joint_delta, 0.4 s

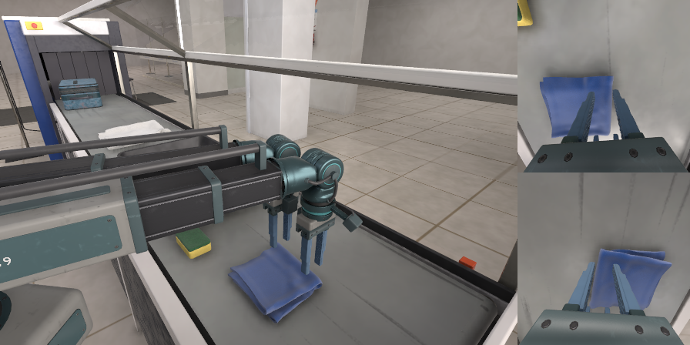R joints 56 97 93 0 -90 -102, 384 -658 60, 0 0 -100, -72 69 0, 34. L joints -61 224 229 0 -90 -72, 465 -580 60, 0 0 -100, 73 -69 0, 34. Torso joints 560. Camera -139 -611 529, 90 13 -42, 13 -99 -1

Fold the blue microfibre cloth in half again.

R509474474500500491500 L490474474500500510500
